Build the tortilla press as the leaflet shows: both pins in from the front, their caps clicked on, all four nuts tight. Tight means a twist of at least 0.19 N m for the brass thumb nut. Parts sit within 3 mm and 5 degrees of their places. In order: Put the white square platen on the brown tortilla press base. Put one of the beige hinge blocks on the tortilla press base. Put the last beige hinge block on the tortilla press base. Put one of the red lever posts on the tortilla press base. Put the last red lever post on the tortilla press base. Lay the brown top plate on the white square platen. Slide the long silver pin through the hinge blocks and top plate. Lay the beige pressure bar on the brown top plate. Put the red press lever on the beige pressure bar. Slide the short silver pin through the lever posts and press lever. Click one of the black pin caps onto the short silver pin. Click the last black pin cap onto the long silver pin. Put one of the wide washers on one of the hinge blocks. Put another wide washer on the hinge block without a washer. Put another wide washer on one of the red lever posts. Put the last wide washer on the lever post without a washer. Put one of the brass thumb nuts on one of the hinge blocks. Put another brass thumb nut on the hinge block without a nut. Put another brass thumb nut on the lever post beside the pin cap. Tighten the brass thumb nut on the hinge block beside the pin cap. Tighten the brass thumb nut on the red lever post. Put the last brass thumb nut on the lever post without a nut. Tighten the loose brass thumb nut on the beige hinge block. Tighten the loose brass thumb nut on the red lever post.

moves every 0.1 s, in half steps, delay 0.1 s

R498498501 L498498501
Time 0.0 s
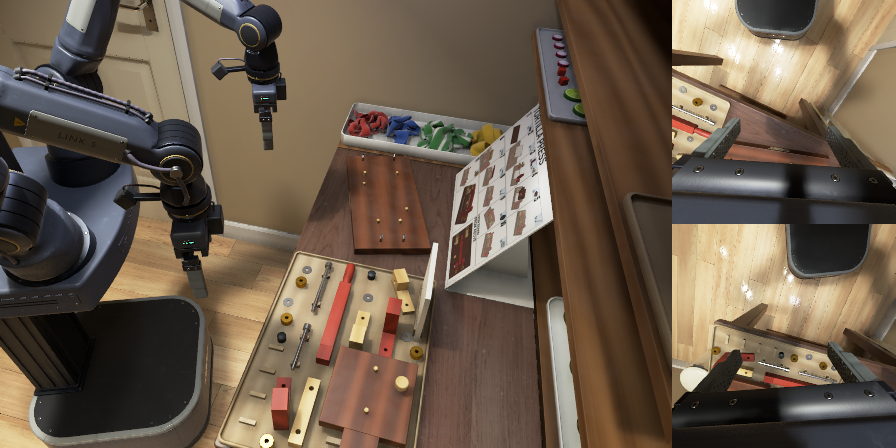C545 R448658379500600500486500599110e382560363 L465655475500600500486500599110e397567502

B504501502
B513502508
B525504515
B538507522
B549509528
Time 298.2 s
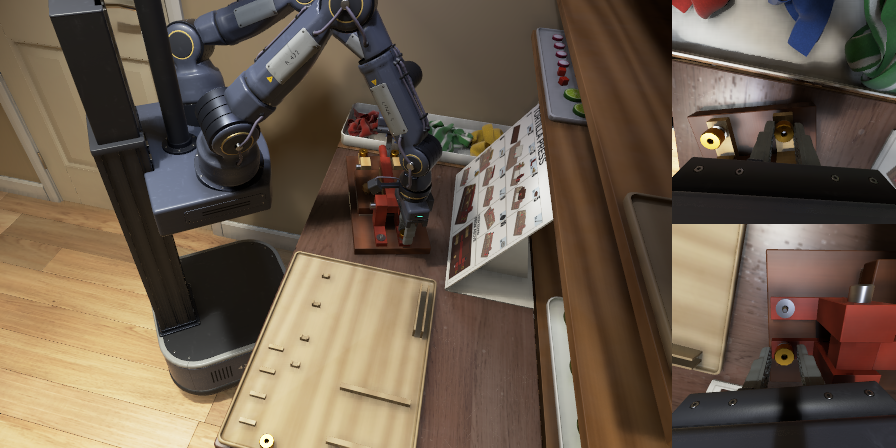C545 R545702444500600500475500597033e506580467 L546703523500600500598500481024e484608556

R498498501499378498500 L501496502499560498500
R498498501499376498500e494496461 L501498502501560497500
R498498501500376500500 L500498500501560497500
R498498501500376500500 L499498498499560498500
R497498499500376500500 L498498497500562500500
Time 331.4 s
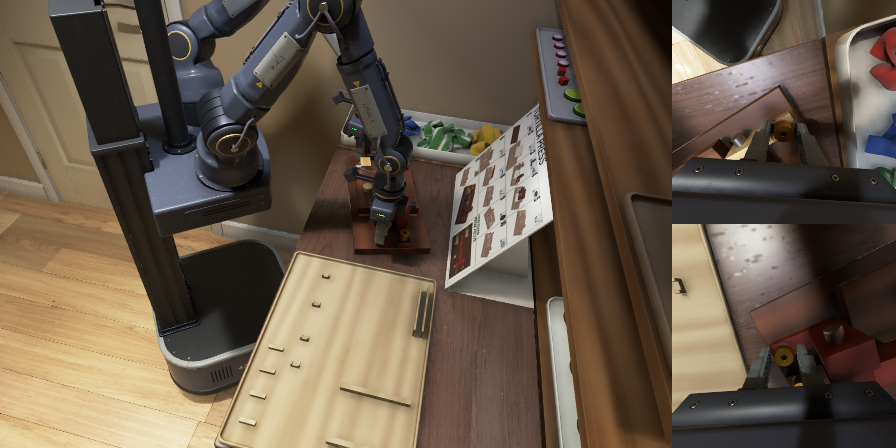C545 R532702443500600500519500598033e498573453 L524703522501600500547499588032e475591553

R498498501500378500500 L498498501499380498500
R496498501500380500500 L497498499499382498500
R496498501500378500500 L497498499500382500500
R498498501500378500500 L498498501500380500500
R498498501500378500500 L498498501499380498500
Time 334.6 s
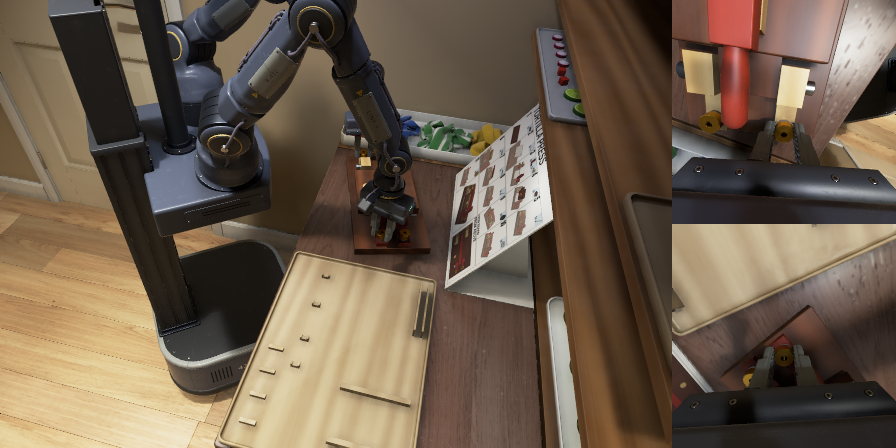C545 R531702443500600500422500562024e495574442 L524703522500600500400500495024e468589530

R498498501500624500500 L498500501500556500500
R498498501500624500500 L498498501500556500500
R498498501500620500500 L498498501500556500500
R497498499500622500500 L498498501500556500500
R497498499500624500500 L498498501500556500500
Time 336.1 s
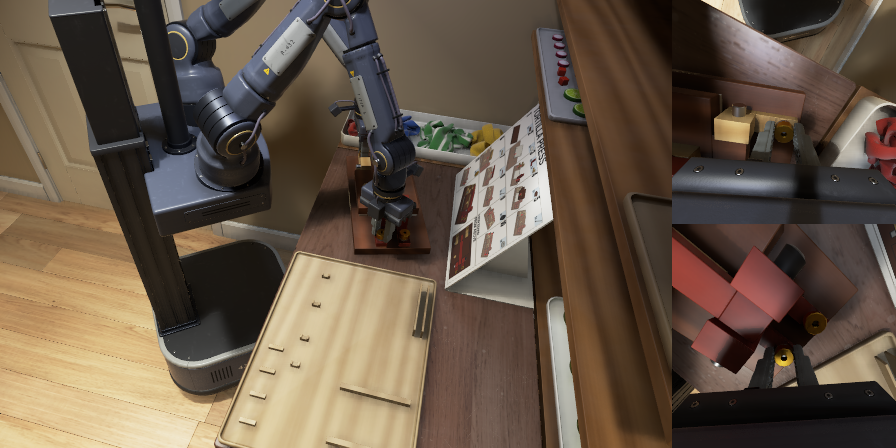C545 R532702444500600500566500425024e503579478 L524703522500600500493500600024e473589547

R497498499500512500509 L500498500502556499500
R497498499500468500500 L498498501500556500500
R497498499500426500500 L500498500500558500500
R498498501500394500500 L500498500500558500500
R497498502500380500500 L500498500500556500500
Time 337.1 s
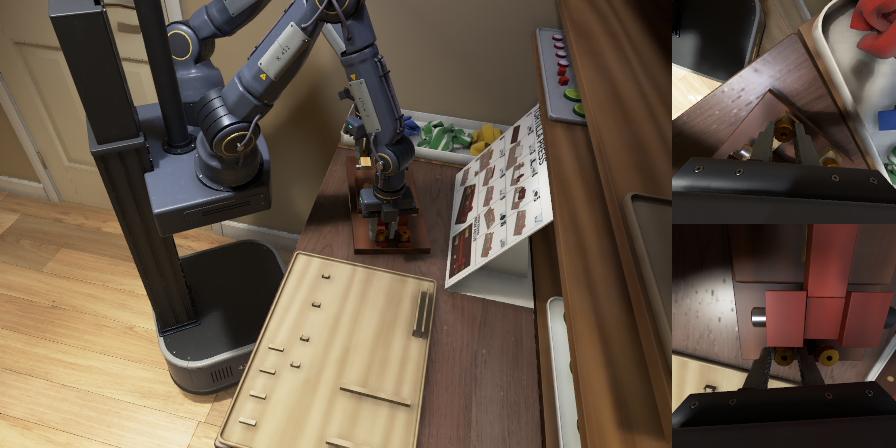C545 R531703443500600500597500525033e500575465 L524703522500600500581500558024e476593557

R498498501499378498500 L500498500500558500500
R498498501499380498500 L498498501500560500500
R496498501500378500500 L499498503500560500500
R498498501500378500500 L499498503499558498500
R498498501500376500500 L500498500499558498500
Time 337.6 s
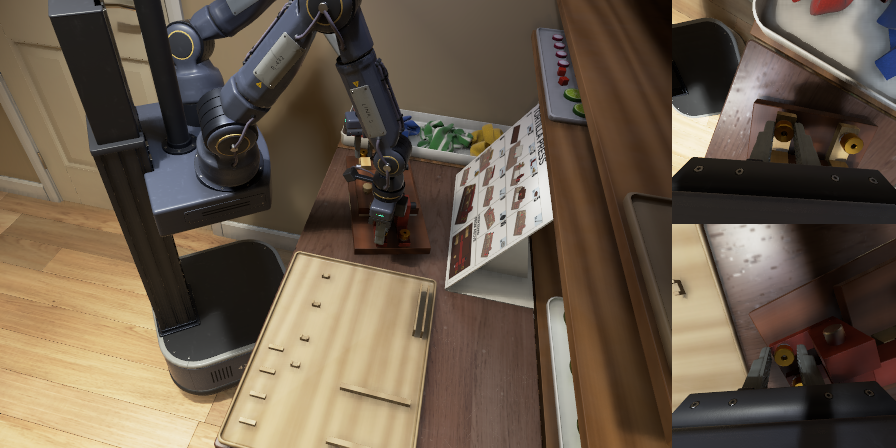C545 R531702443500600500521500598033e498573453 L524703522500600500599500511024e477595562

R498498501500376500500 L498498501502560499500
R498498501500378500500 L498498501502560499500
R499498498500378500500 L500500500500560500500
R497498499500380500500 L500500500500558500500
R498498501499378498500 L500500500500560500500
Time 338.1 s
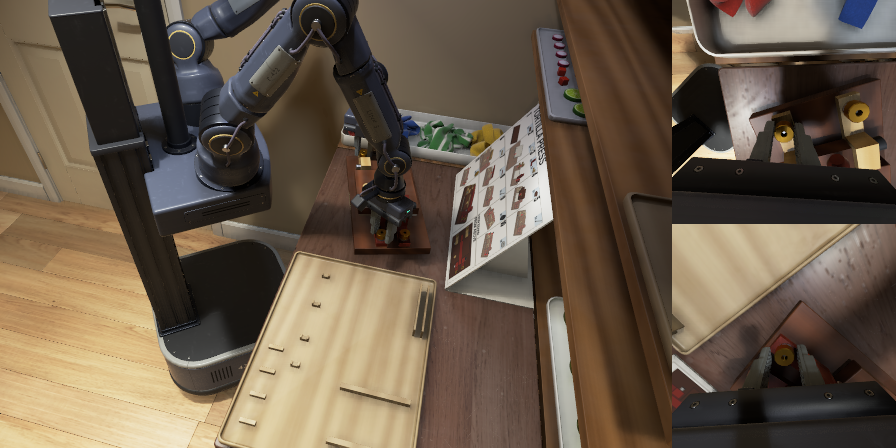C545 R532702443500600500421500561033e495574442 L524703522500600501592500460024e478598566

R498498501499376498500 L500500500499560498500e505518523
R498498501500376500500 L500500500499558498500
R497498502500378500500 L497500499500558500500
R498498501500376500500 L497500499500560500500
R496498501500378500500 L497500499500558500500
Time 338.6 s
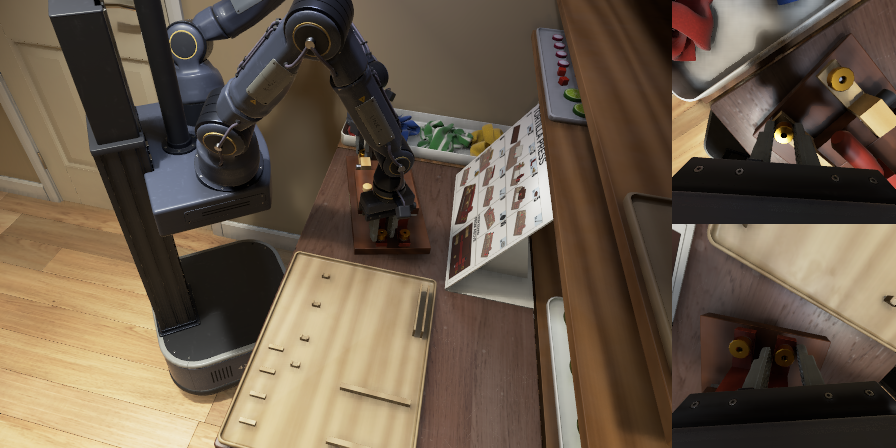C545 R532702443500600500410500456033e493576434 L524703522500600501560500420024e479601570

R497498499500384500468e496508479 L497498499500556500500
R498498501500408500500 L497498499500546500500
R498498501500438500500 L497498499500532500500
R498498501502470499500 L498500501500516500500
R497498499502490499500
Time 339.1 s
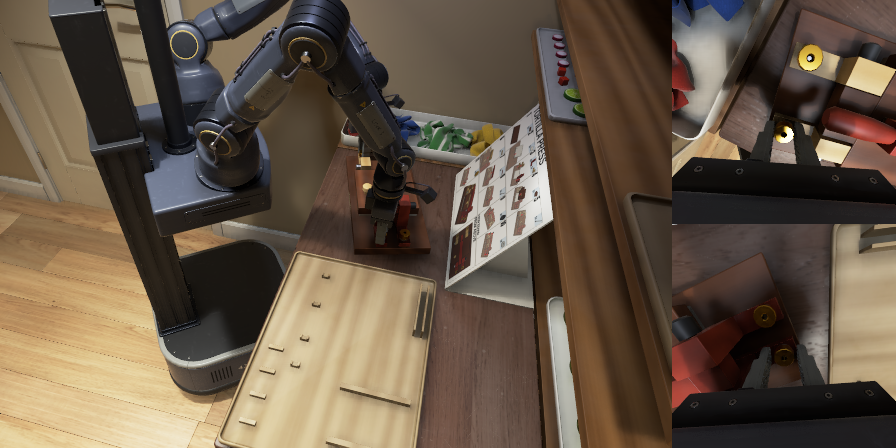C545 R532702443500600500478500402033e492577428 L524703522500600501523501403024e480603573

hold
hold
hold
hold
R497498499500520500500
R497498499500544500500
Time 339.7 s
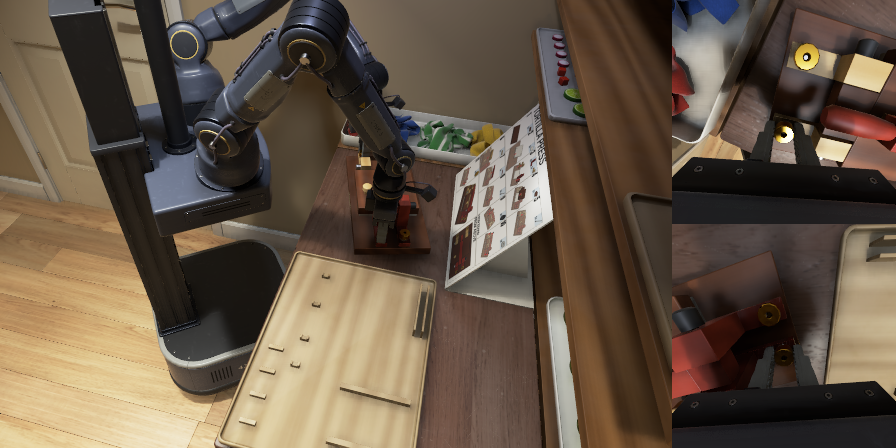C545 R532702443500600501482501402024e492578428 L524703522500600501521501402024e480604573

R497498499500578500500
R497498499500606500500
R497498499500620500500
R497498499500624500500
R498498501500624500500
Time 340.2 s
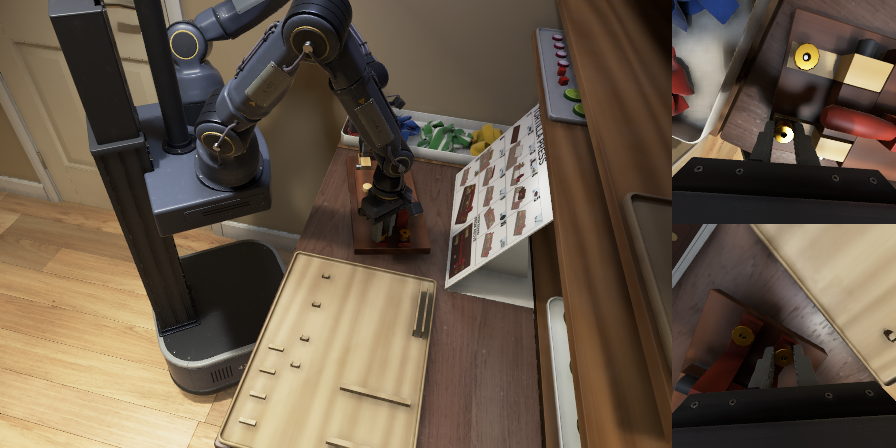C545 R532702443500600500415501447024e493576433 L524703522500600501521501402024e480604573

R498498501500624500500
R498498501500622500500
R498498501500624500500
R498498501500622500500
R498498501500624500500
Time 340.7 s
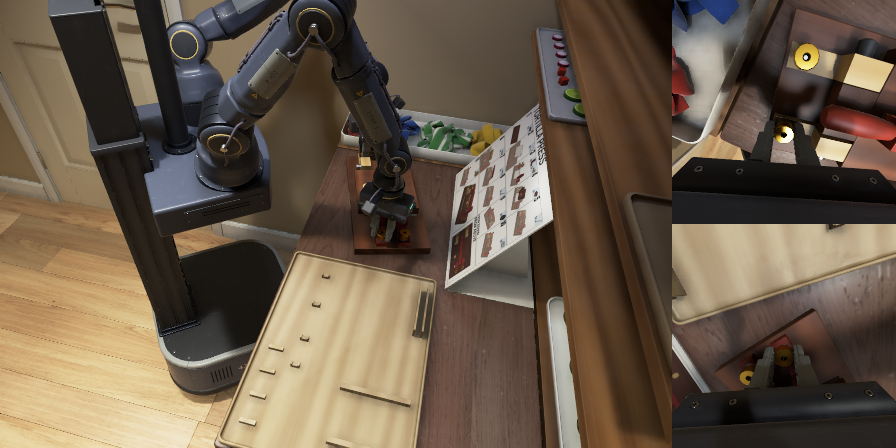C545 R531703443501600500415501553024e495574441 L524703522500600501520501402024e480604573

R498498501500622500500e513498542
R498500501500622500500
R500498500500622500500
R500498500500622500500
R500498500500622500500
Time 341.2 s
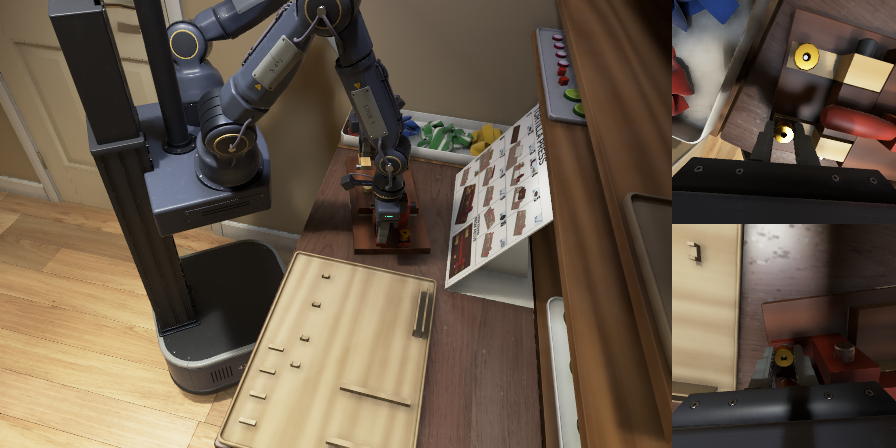C545 R531703443500600500510500599024e497573451 L524703522500600501520501402024e480604573

R500498500502616499500
R497498499500466500500 L498498501
hold
hold
hold
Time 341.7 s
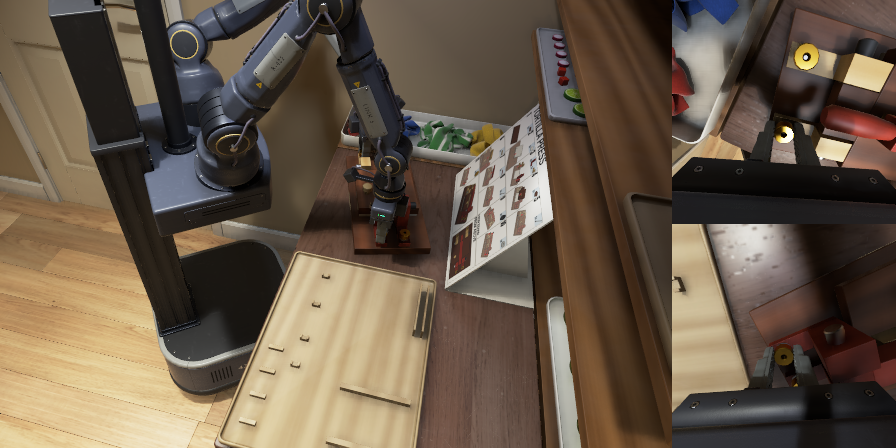C545 R532703443500600500529500596024e498573453 L524703522500600501520501402024e480604573

hold
R496498501500510500500
R496498501500524500500
R496498501500548500500
R496498501500568500500
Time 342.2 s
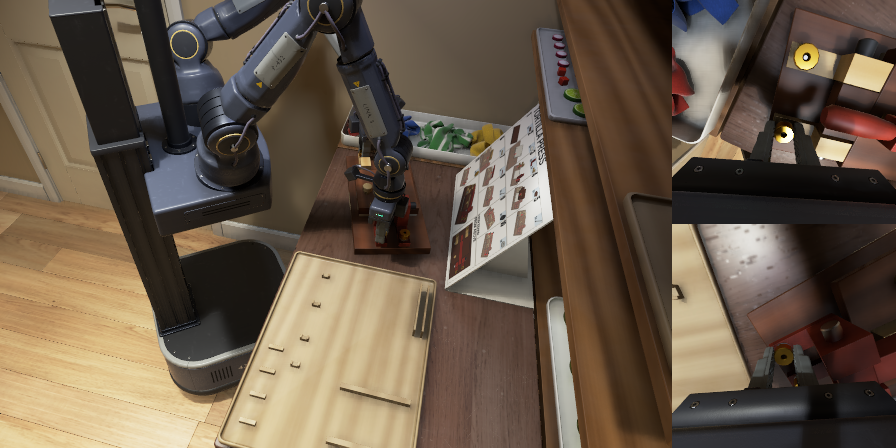C545 R532703443500600500539500592024e498573454 L524703522500600501520501402024e480604573

R496498501500578500500
R496498501500580500500
R496498501500580500500
R497498499500576500500
R497498499500560500500
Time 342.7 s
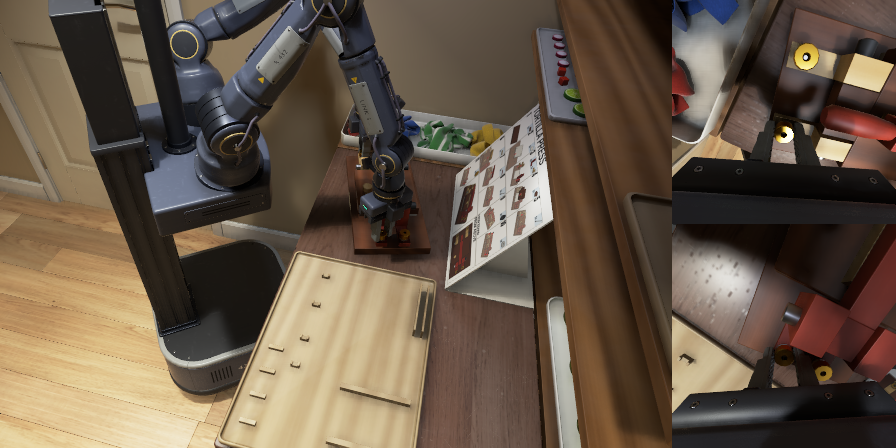C545 R531703444500600500588500547024e499574460 L524703522500600501520500402024e480604573

R497498499498538501500
R497498499498520501500
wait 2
R497498502500502500515 L498498501500500500515
R497498502500502500513 L498498501500500500512
hold
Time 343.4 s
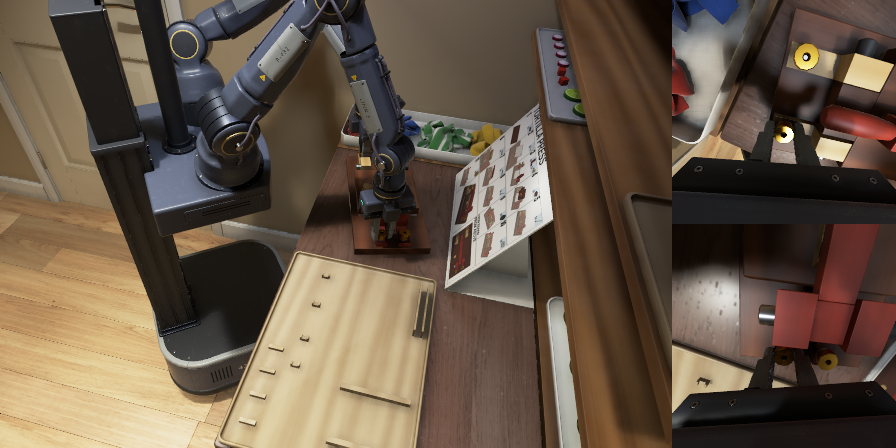C545 R531702443500600500597500525024e500575464 L524703522500600500520500402024e480604573

hold
hold
hold
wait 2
R497490499 L497490499
R499478498 L496474501500500500494
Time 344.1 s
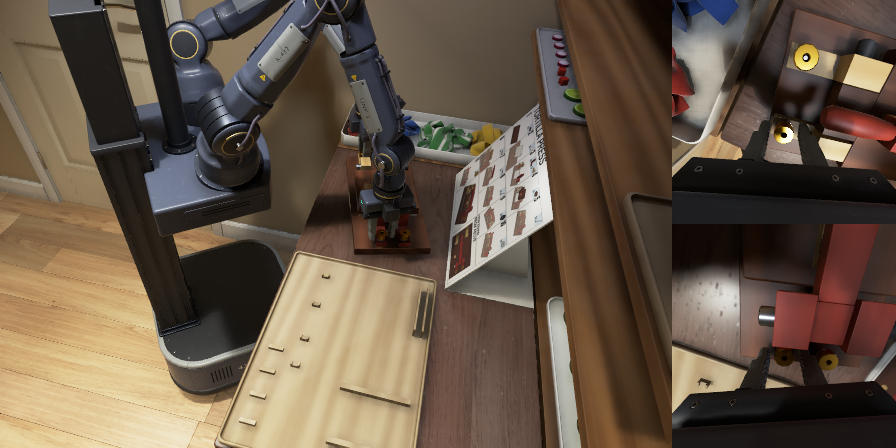C545 R531702444499600500597501524037e500575464 L524702522500600501520501402036e480604573

R500454500 L497444502
R501430502 L498416504499498498500
R499410503 L493398507500490500504
R499406506500496500500e430460510 L483400511500478500500
R501402516500486500500e427462505 L470412524500454500500
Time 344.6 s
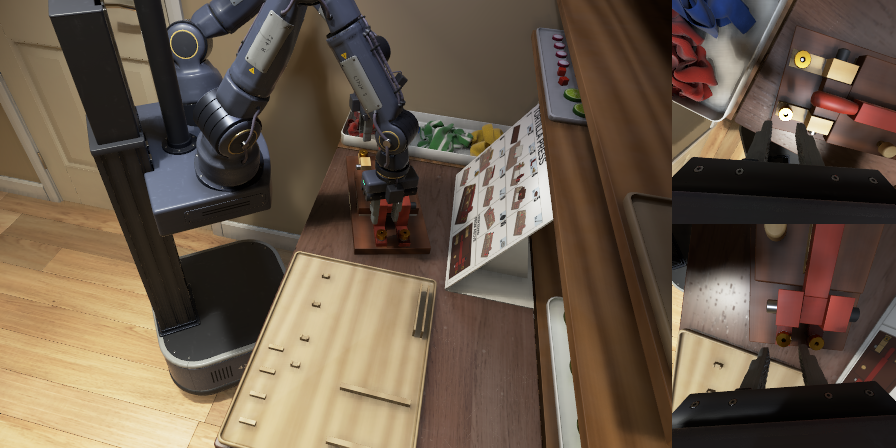C545 R532686444500600500597500524037e490567465 L523684523500600501525500403030e475595575

R503406534500470500500 L456432536500434500500
R507422555500450500500 L450458545500420500500
R513440571498432501500 L446480549500410500500
R512464573498430501500 L445494551500408500500
R511482567500436500500 L443498552500406500500
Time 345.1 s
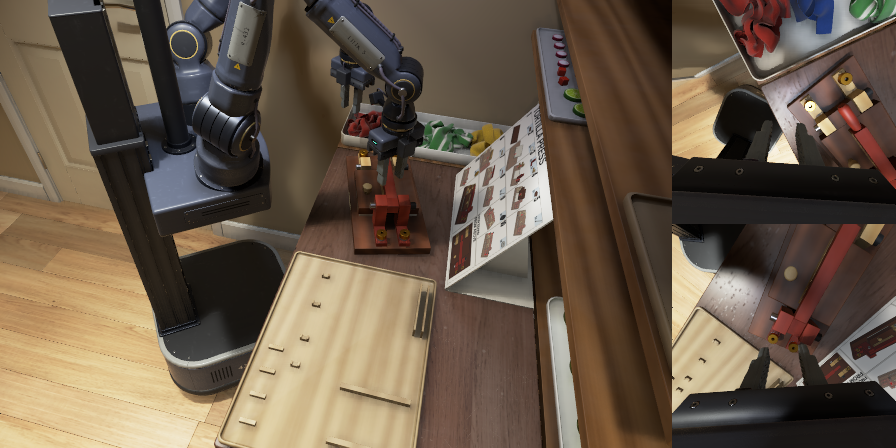C545 R534667456500600499580501560037e473560464 L512672533501600501579500439030e460580579

R505494544500456500500 L442500550500406500500
R501498523500476500500 L444500549500408500500
R499498510 L444498549500408500500
L444498549498410501500
L444498549500410500500
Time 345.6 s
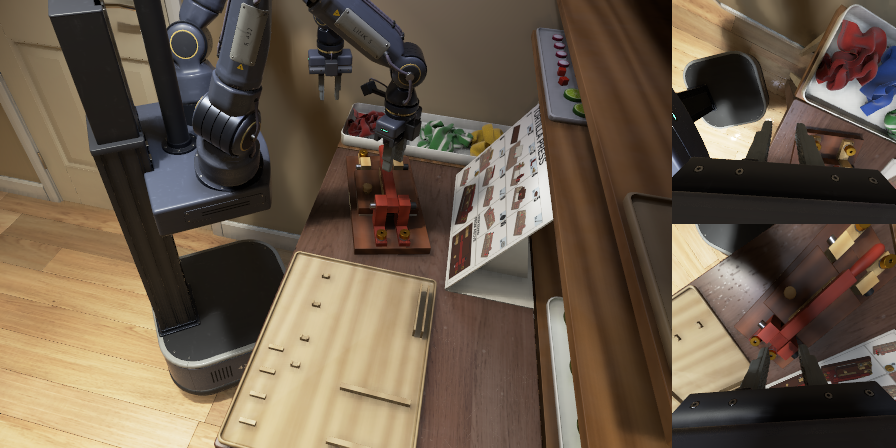C545 R535666464500600499560501580037e473560464 L498672546501600501598499519030e445570582

L442498550500408500500
L444498549500408500500
L443498552500406500500
L445500548500408500500
L442500547500408500500
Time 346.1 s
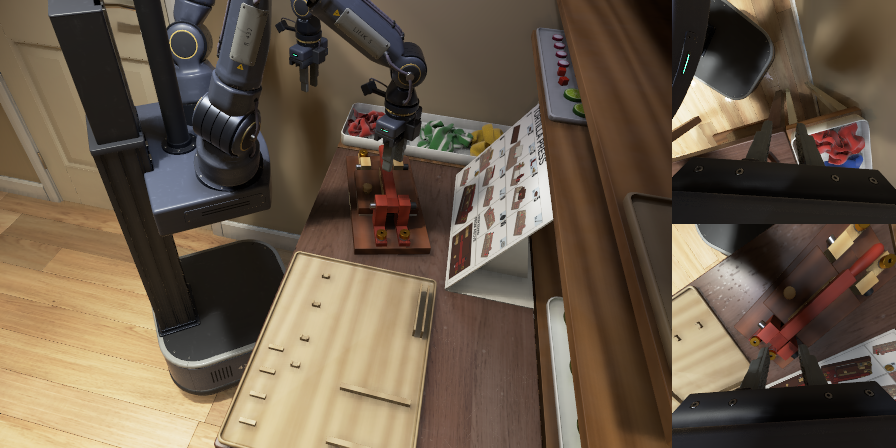C545 R535666464500600499560501580037e473560464 L483672560501600501552499586030e429563582

L444498549500410500500
L443498552500410500500
L449498546500420500500
L458500537500432500500
L470500524500452500500
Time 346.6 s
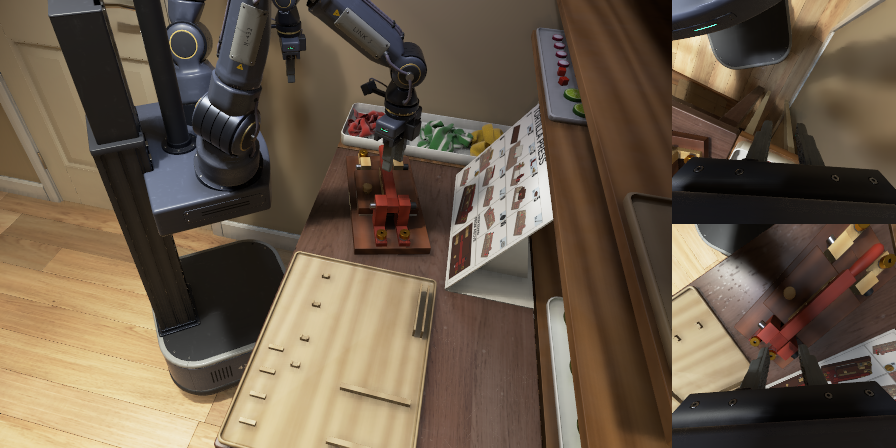C545 R535666464500600499560501580037e473560464 L470672572501600500476500597030e413560582

L484500513500474500500
L493498504
L497498502501498502500
hold
L497500499500500500500
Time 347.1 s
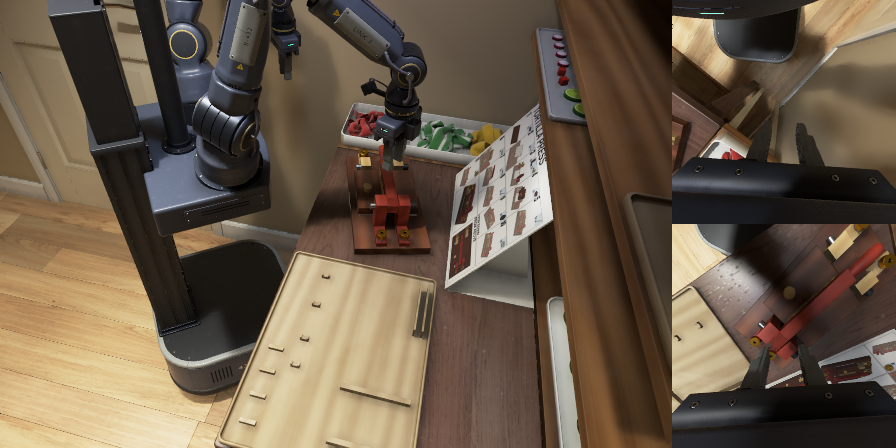C545 R535666464500600499560501580037e473560464 L467672575500600501460500591030e409560582

hold
hold
hold
hold
R499500498
